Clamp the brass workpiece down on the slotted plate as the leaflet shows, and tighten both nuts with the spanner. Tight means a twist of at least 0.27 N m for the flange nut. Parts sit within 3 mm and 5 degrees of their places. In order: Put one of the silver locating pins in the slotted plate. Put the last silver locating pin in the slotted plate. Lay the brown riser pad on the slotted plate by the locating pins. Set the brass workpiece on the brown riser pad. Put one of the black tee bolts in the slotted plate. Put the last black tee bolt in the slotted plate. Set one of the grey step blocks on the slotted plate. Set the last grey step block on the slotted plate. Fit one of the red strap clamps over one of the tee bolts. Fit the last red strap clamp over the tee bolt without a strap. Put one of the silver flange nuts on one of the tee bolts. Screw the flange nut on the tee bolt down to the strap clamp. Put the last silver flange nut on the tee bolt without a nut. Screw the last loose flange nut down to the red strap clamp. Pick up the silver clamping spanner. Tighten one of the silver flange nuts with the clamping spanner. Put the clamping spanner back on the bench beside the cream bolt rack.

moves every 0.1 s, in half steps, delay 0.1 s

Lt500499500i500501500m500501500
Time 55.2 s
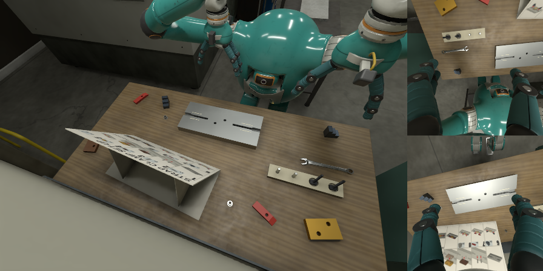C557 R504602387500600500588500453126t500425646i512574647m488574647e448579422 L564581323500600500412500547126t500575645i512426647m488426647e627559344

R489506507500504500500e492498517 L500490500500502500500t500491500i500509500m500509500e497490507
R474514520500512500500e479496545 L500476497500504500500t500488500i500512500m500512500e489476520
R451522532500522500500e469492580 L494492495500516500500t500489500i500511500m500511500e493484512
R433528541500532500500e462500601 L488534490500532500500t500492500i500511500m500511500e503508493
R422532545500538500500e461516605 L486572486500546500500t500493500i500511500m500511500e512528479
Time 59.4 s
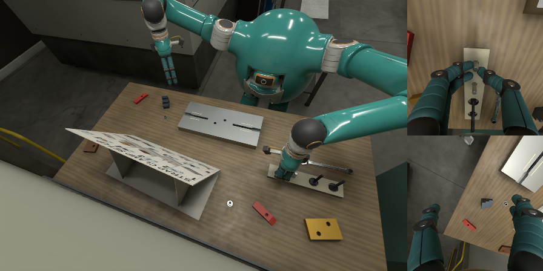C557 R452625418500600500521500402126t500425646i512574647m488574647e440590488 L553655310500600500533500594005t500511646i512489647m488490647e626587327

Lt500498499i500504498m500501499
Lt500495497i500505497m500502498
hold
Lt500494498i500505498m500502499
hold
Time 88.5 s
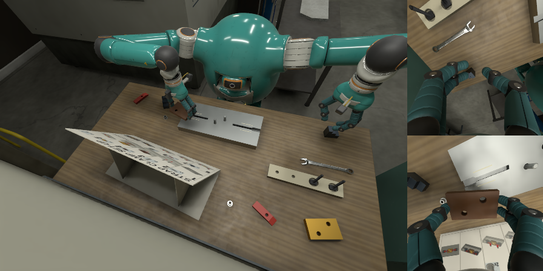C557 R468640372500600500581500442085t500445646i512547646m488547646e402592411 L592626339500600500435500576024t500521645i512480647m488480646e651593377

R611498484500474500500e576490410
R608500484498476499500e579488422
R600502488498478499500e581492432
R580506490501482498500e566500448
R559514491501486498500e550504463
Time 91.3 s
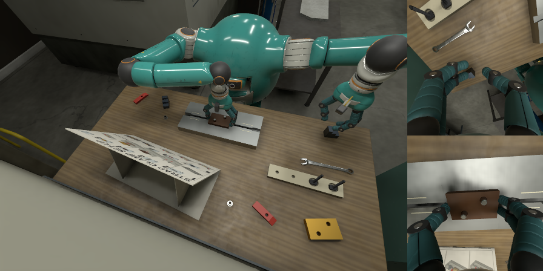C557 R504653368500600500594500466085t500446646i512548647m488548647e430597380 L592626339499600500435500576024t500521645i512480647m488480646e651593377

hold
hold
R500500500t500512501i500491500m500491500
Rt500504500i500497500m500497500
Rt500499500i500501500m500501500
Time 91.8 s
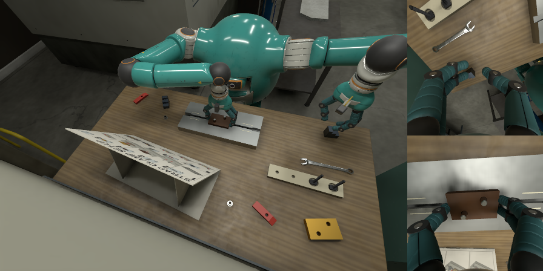C557 R504654368500600500594500466085t500445646i512548647m488548647e430597380 L592626339499600500435500576024t500521645i512480647m488480646e651593377

Rt500498500i500502500m500502500
Rt500497500i500503500m500503500
Rt500496500i500504500m500504500
Rt500491500i500512500m500512500
Rt500494500
Rt500497500
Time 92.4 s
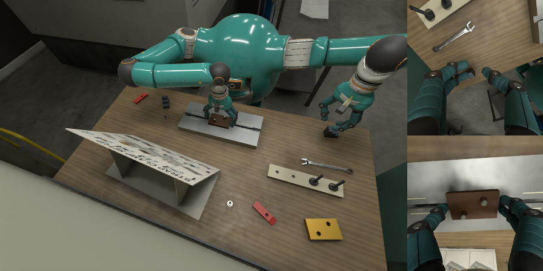C557 R504654368500600500594500466098t500439646i512554647m488554647e430597380 L592626339499600500435500576024t500521645i512480647m488480646e651593377

hold
Rt500501500
hold
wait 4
R499476502 L498478493500498500500t500508500i500491500m500491500
R499446502500502500500 L496460479500492500500t500517500i500483500m500483500
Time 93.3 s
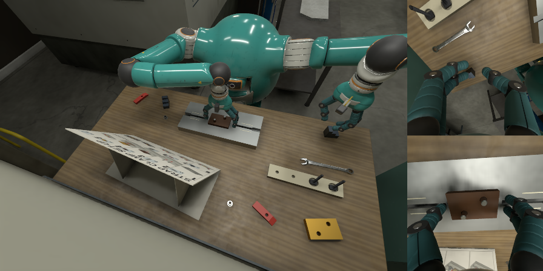C557 R504653368500600500594500466107t500437646i512561647m488561647e430597380 L592625339499600500435500576025t500522645i512480647m488480646e651593377

R496416502500512500500 L488474442500482500500t500523500i500476500m500476500
R489398501500522500500e500438523 L480498404500474500500t500526500i500474500m500473500
R467396512500530500500e481436539 L480516386500468500500t500527500i500472500m500472500
R443408526503536500500e453450555 L480526381500464500500t500520500m500480500
R413444538503536500500e429472571 L476528380498464499500
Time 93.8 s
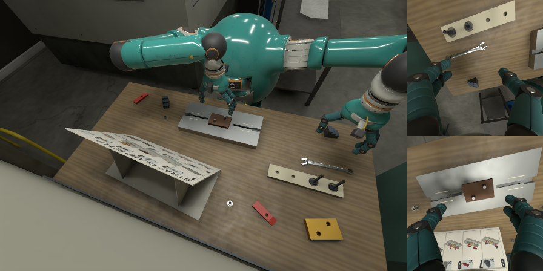C557 R499629370500600500587500450107t500437646i512561647m488562647e428584386 L588623318499600501420499560096t500557646i512444648m488444647e643587366

R390478540500536500500 L471526376498464499500i500496499
R381502542500538500500 L470528375498464499500
R379508544502536501500 L470530378498462499500e416494435
R382506544502536501500 L475532382498464499500e410500437
R385500540502536501500 L478534384496466499500e404512438
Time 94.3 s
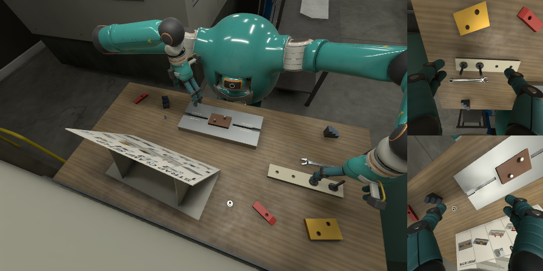C557 R469625381501600500565500424107t500437646i512561647m488562647e405583410 L580630285500600502405499530110t500564646i512437647m488438647e624584348

R385498540502536501500 L481550402496468499500e415522449
R382500544500536503500 L487568427498470499500e433534461
R381498545500536503500 L492568455497474500500
R384496545502534501500 L496562476497482500500
R395496541500532500500 L498548490498488499500
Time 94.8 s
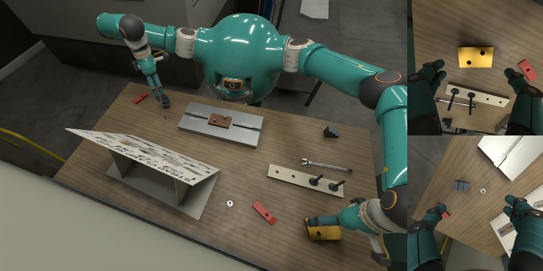C557 R437625393501600500536500407107t500437646i512561647m488562647e393588446 L576645266500600501400500504110t500564646i512437647m488438647e604591335

R409500537499528502500 L497538497
R426500528500522503500 L497522500
R445498520502516501500 L500508500
R470498512502508501500
R489500504
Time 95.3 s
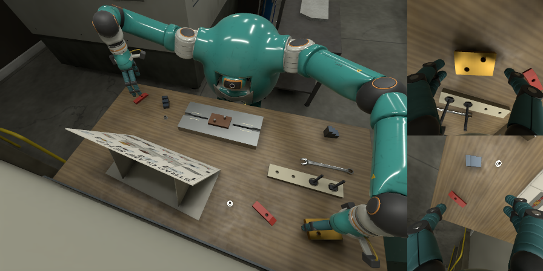C557 R417625401501600500515500401107t500437646i512561647m488562647e395590468 L576652265500600500400500501110t500564646i512437647m488438647e604594334

hold
hold
hold
hold
L502510501
L502520501
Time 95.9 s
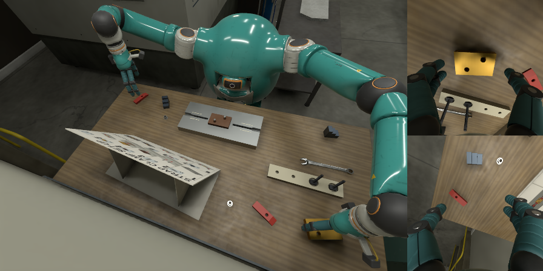C557 R416625401500600500515500401107t500437646i512561647m488562647e396590469 L576652265500600500400500501110t500564646i512437647m488438647e604594334

L502528501
L499532502
L499528502
L499522502
L499516502
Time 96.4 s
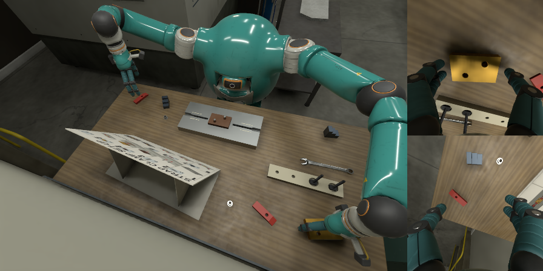C557 R416625401500600500515500401107t500437646i512561647m488562647e396590469 L576659265500600500400500501110t500564646i512437647m488438647e605597334

L500514500
hold
hold
Lt500495500i500504500m500503500
Lt500487500i500512500m500511500
Li500512500
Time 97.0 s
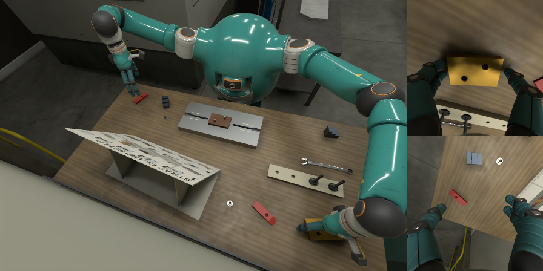C557 R416625401500600500515500401107t500437646i512561647m488562647e396590469 L576661265500600500400500501108t500563646i512438647m488438647e605598334

Li500511500m500510500
Lt500496500i500499500m500504500
Lt500503500i500503500m500501500
Lt500495501i500510500m500508500
Lt500485501i500518500m500516500
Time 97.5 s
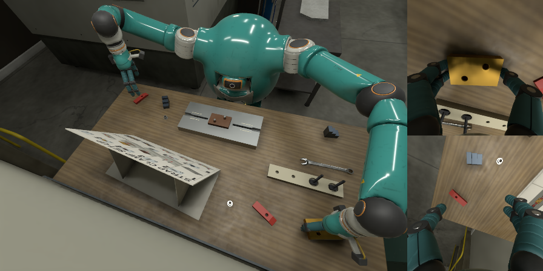C557 R416625401500600500515500401107t500437646i512561647m488562647e396590469 L576661265500600500400500501089t500553646i512448647m488448647e605598334

Lt500480500i500519500m500518500
Lt500479499i500522499m500521499
Lt500476497i500522498m500521498
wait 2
L497476500m500519498
L496450502t500478499i500520499m500518499
L494420508499502502500t500479499i500519499m500517499
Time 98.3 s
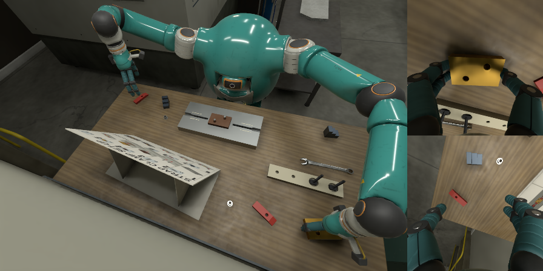C557 R416625401500600500515500401107t500437646i512561647m488562647e396590469 L576660266501600501400501501084t500552646i512451647m488451647e605598334

L490402522499506502500t500480499i500518499m500516499
L470412543500508500500t500481499i500517499m500515499
L453440565500508500500t500482499i500516499e524460522
L440470583500508500500m500514499e532470524
L434486594500508500500i500515499e529478521
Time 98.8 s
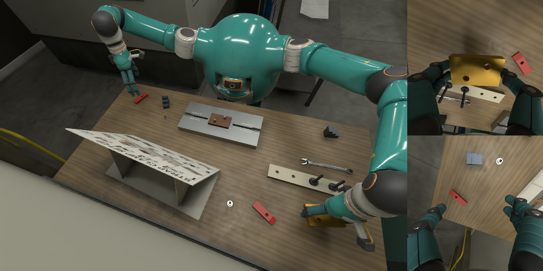C557 R416625401500600500515500401107t500437646i512561647m488562647e396590469 L569641274500600500400500506085t500553646i512451647m488451647e608588338

L435498596500508500500t500483499e520482516
L436498595502508501500
L434496591502508501500t500483500m500513500
L431494591502508501500i500514499
L433494592502508501500m500512499
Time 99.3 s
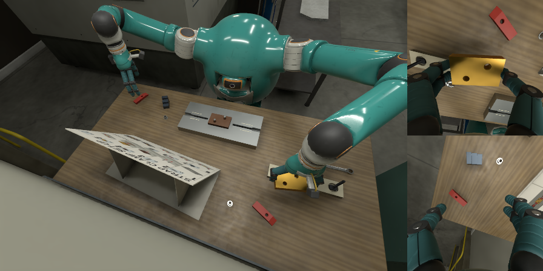C557 R416625401500600500515500401107t500437646i512561647m488562647e396590469 L552640299500600499401500513085t500553645i512452647m488452647e614584342

L437496593502508501500e480482499
L438498589502508501500e474480497
L438496586500508500500e467482494
L434494588502508501500e457480493
L435494589503508500500e449480492
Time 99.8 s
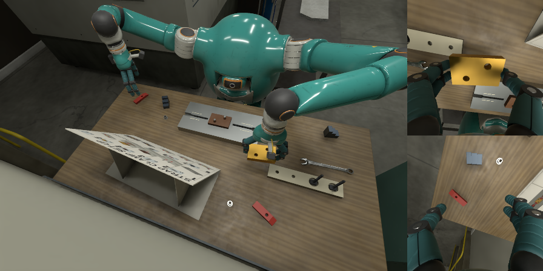C557 R416624401500600500515500401107t500437646i512561647m488562647e396590469 L535640323500600499402500521085t500553646i512452647m488452647e608579341

L437492588500508500500t500484500i500513500m500511500e443476495
L437492590500508500500e438476496
L434492594502508501500e430478497
L434494594502508501500e423476502
L439496585502508501500t500482500i500514499m500513500e425476506
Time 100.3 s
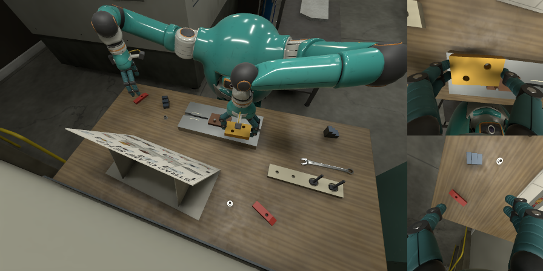C557 R416625401500600501515501401107t500437646i512561647m488562647e396590469 L518639348501600500404501528085t500553646i512452647m488451647e591574340

L447500575502506501500e428482509
L458504558502504501500
L470510543500504500500
L481516526t500481499i500515499
L490518512
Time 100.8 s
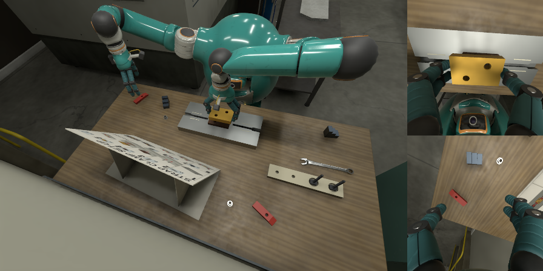C557 R416625401500600500515500401107t500437646i512561647m488562647e396590469 L505641366501600500406501533085t500553646i512452647m488452647e574569341

L496512505
hold
hold
hold
L504500501500500503500
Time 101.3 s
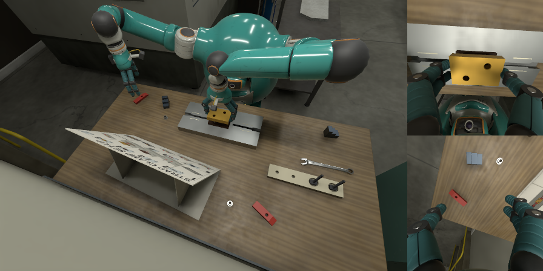C557 R416625401500600500515500401107t500437646i512561647m488562647e396590469 L503644368500600500406500533085t500553646i512452647m488451647e571571341

L504504501
L504506501
L502504504500500503500
L500502503
L502502501
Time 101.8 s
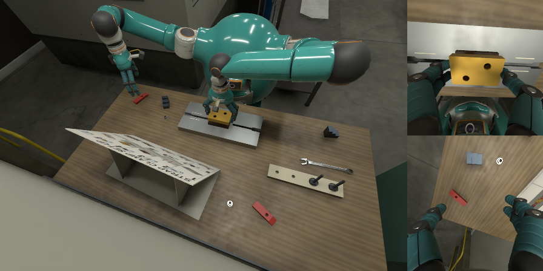C557 R416625401500600500515500401107t500437646i512561647m488562647e396590469 L504646368498600500406498533085t500553646i512452647m488451647e572571340

L500506500
L498508499
L498510499t500482499i500516499m500515499
L499508502t500484500i500514499m500513499
L499508502t500488499i500513499m500511499
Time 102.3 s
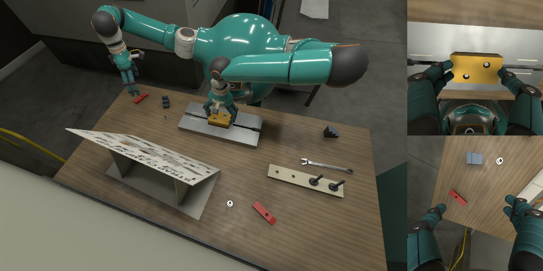C557 R416625401500600500515500401107t500437646i512561647m488562647e396590469 L504649368498600500406498533079t500550646i512454647m488454647e572573340

L499508502t500490500i500510500m500509500
Lt500494500i500508500m500507500
Lt500495500i500507500m500505500
Lt500496500i500506500m500505500
Lt500496500i500506500m500505500
L500496500500500500500t500495500i500507500m500506500
hold
Lt500493500
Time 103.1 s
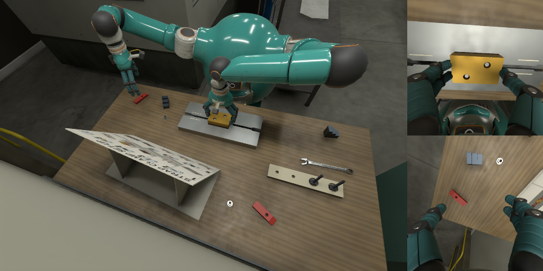C557 R417625401500600500515500401107t500437646i512561647m488562647e396590469 L504649368499600500406499533083t500553645i512453646m488453646e571573340

hold
Lt500495501i500507500m500505500
L500496500
Li500507500
Li500503500m500504500
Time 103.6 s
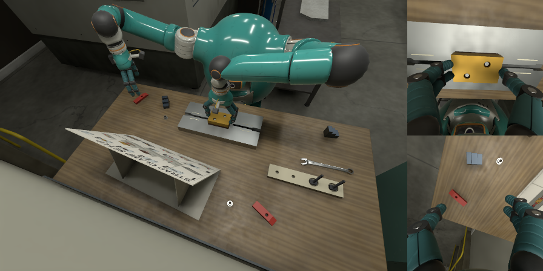C557 R416625401500600500515500401107t500437646i512561647m488562647e396590469 L504648368498600500406498533080t500551646i512455646m488454647e572573340

Li500507500m500505500
L499506502t500496500i500505500m500504500
L499512502t500499500i500502500m500502500
L499516502t500501500i500501500m500501500
Lt500501500i500499500m500499500
L500508500t500501500i500499500m500499500
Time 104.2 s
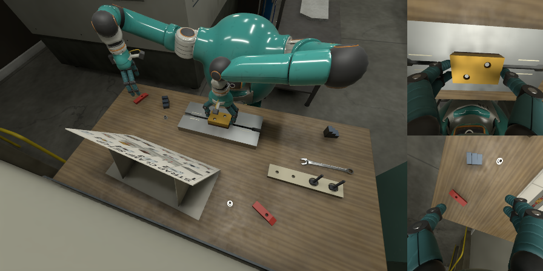C557 R416625401500600500515500401107t500437646i512561647m488562647e396590469 L504650368498600500406498533087t500555645i512451646m488451646e571573339

Lt500502500i500498500m500498500
Lt500510500i500488500m500488500
Lt500511500i500486500m500487500
Lt500506500i500490500m500491500
Lt500501500i500497500
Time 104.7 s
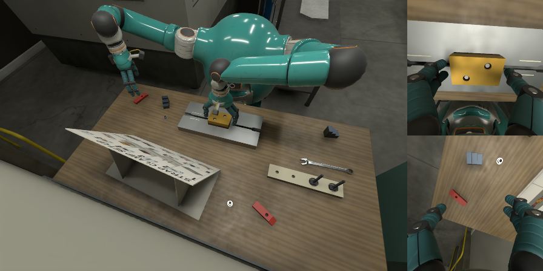C557 R416625401500600500515500401107t500437646i512561647m488562647e396590469 L504651368498600500406499533109t500565645i512439647m488439647e571574339

Lt500498500
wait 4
L499500502
hold
hold
hold
L502478501
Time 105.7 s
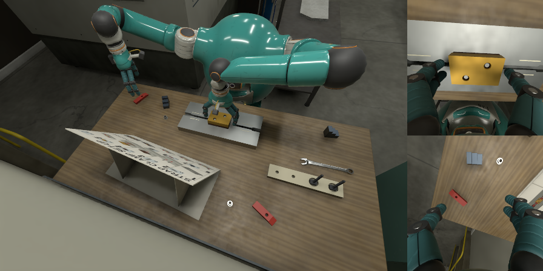C557 R416625401500600500515500401107t500437646i512561647m488562647e396590469 L504651368498600500406499533109t500563645i512438647m488438647e571574339

L503454500500498500500t500496500i500504500m500504500
L516436487500486500500t500488500i500512500m500512500
L533434472500470500500i500512500m500512500
L557452451500460500500t500491500i500512500m500512500e581482511
R501500498500502500500 L580478433501456498500t500495500i500512500m500512500e599498508
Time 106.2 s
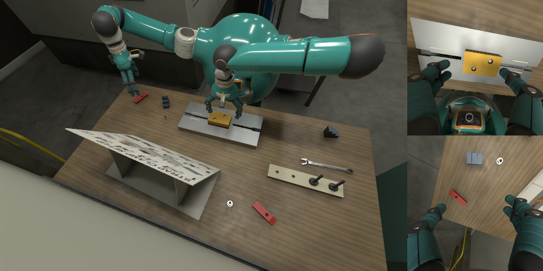C557 R416625401500600500515500401107t500437646i512561647m488562647e396590469 L508637364498600499402498519087t500553645i512449647m488449647e578569341

L593494423501454498500t500496500i500512500m500512500e606512509
L595498420501454498500t500494500i500512500m500512500e606520512
L594500422500454497500t500492500i500512500m500512500e600524517
L596502426500454497500t500491500i500512500m500512500e594524524
L597498422498454499500t500491500i500512500m500512500
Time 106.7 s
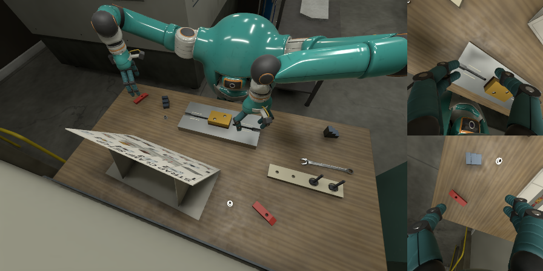C557 R417625401500600500514500401107t500437646i512561647m488562647e396590469 L533636344499600500403499476061t500544645i512466647m488466647e606572344

L599492416498454499500t500488500i500512500m500512500
L600494419501454498500t500488500i500505500m500505500
L601500423501454498500t500488500i500505500m500505500
L599502426498454499500t500491500i500501500m500501500
L599504426498454499500t500495499i500506499m500506499e541518528
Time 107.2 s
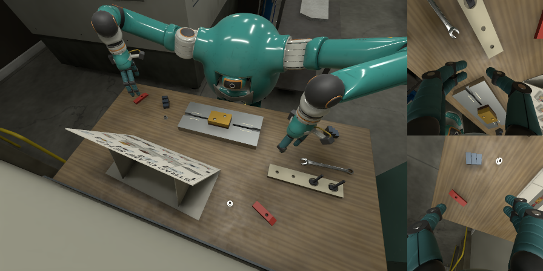C557 R416625401500600500514500401107t500437646i512561647m488562647e396590469 L560635322499600500422499437032t500527646i512478647m488478647e627580352

L597502424500454497500t500497500i500502500m500501500
L595500425500454497500t500495499i500503499m500503499
L585502433498458499500t500488496i500508497m500508497
L574502444498464499500t500498500i500501500m500501500
L557506456498472499500i500497501m500497501
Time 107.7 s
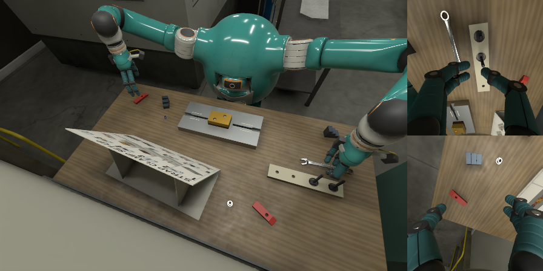C557 R417625401500600500514500401107t500437646i512561647m488562647e396590469 L585635303499600500454500411015t500517643i512485645m488485645e636585358

L539514467498478499500
L524522480
L512522492500494500500
L505514497
hold
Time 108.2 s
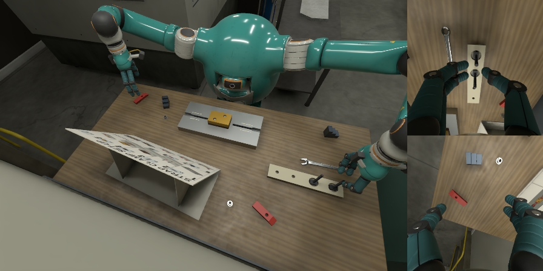C557 R417625401500600500514500401107t500437646i512561647m488562647e396590468 L593640297500600500467500406023t500520645i512480646m488481646e637587358

hold
hold
L497512500500498500500
L496526499500496500500
L494538498500492500500
L496542499500492500500e498498499
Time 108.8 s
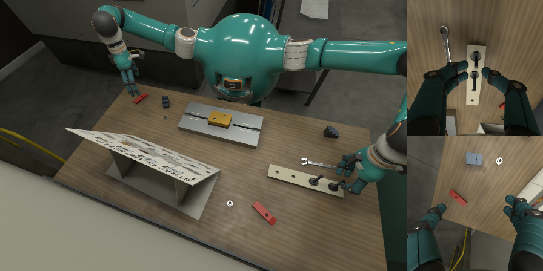C557 R417625401500600500514500401107t500437646i512561647m488562647e396590468 L593643297500600500468500405023t500520645i512480646m488480646e637588357

L497540500500494500500e498498499
L498532499500496500500e501506498
L500526500e501508498
L500520500
hold
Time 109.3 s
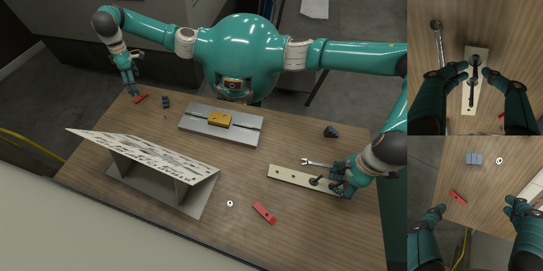C557 R417625401500600500514500401107t500437646i512561647m488562647e396590468 L592652297500600500473500404023t500520645i512480646m488480646e636589357

hold
L500500500t500497500i500503500m500504500
Lt500496500i500504500
Li500504500m500504500
Lt500496500i500504500m500504500
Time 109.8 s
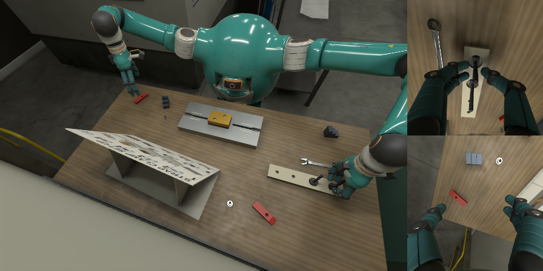C557 R417625401500600500514500401107t500437646i512561647m488562647e396590468 L592654297500600500473500404019t500518645i512482646m488483646e636589357

Lt500496500i500504500m500504500
Lt500496500i500504500m500504500
Lt500496500i500504500m500505500
Lt500496500i500504500m500505500
Lt500496500i500504500m500505500
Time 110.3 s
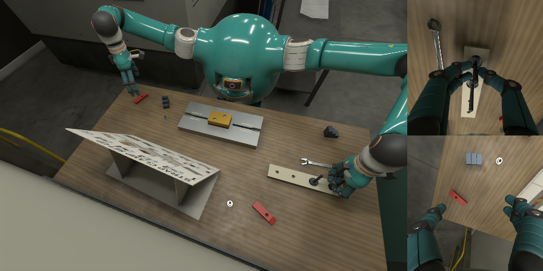C557 R417625401500600500514500401107t500437646i512561647m488562647e396590468 L592654297500600500473500404007t500512645i512488646m488488646e636589357

Lt500496500i500505500m500505500
Lt500496500i500502500m500505500
Lt500499499m500501499
Lt500496498i500504498m500502499
Lt500494497i500506497m500503498
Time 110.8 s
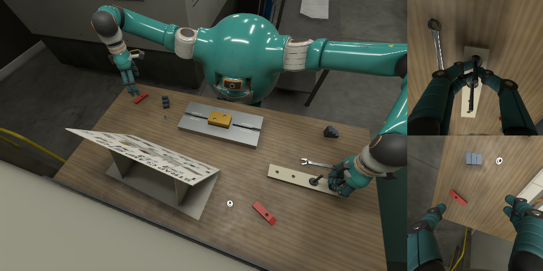C557 R416625401500600500514500401107t500437646i512561647m488562647e396590468 L592653297500600500473500404000t500509645i512490647m488495646e636589357

hold
Lt500494498i500507498m500503499
hold
Li500507497
Li500508497m500503499
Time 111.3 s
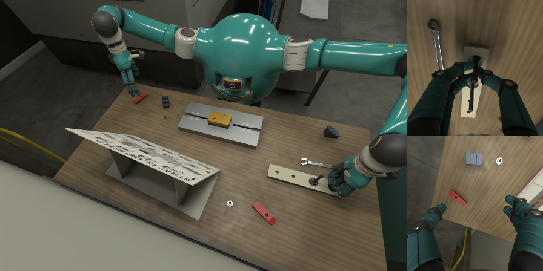C557 R416625401500600500514500401107t500437646i512561647m488562647e396590468 L592653297500600500473500404000t500507645i512491647m488497645e636589357

L500496500
L500476500
L502450501
L500420503
L499402504
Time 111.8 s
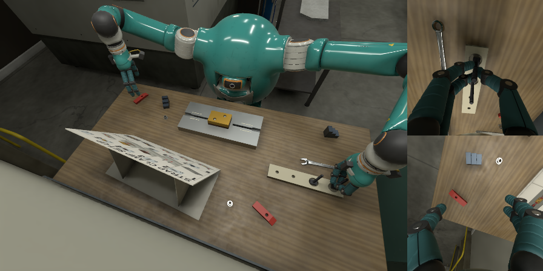C557 R417625401500600500514500401107t500437646i512561647m488562647e396590468 L592648297500600500473500404000t500507645i512491647m488498645e637588357

L495418506498514499500
L490450510497530500500
R500500500 L481476520496544502500
L470488530496550502500
L467494535494554501500e508494512
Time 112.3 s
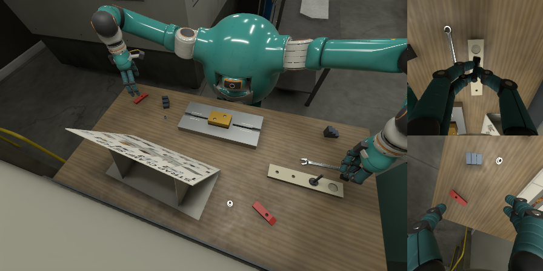C557 R416625401500600500514500401107t500437646i512561647m488562647e396590468 L590631300499600498455498411000t500507645i512491647m488498645e636586358

L468496536496554502500
L467498538496554505500
L467500538496554505500
L467500538496556505500
L467500538498556506500
